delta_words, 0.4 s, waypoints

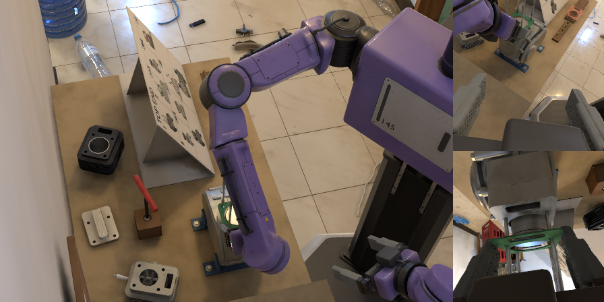R 98 1398 824, -18 71 68, -96 1 -27, 73. L 313 1237 664, -53 59 61, 75 0 66, 94. Base. Camera 1592, 4 80 60, 100 -5 0

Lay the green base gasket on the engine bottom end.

R left 1 down 21 tipaway 0 close 5 L right 0 B500500500
